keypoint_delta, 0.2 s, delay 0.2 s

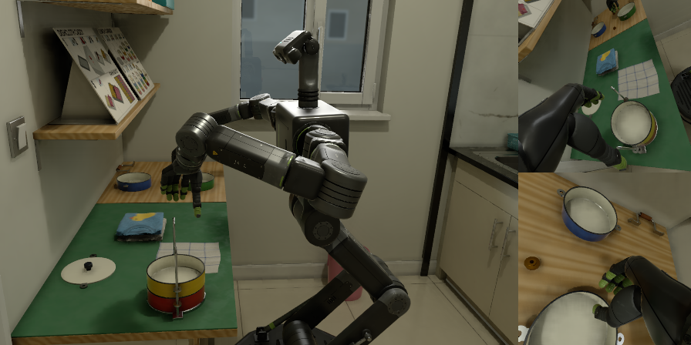R -331 627 1943, 18 98 -10, -93 20 31, 29, tips 15 25 124, 21 70 125, 4 69 125, -13 70 122, -27 71 110. L -157 405 986, 0 100 0, 48 0 -87, 96, tips 15 12 123, 21 -106 124, 4 -106 125, -13 -107 122, -28 -104 102. Base. Camera 700, 1 31 95, 100 -3 0

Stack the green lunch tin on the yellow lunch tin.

R499537504500499500500499500t500500500i500501500m500501500r500500500l500500500 L500500500500500499500500499 B500500500
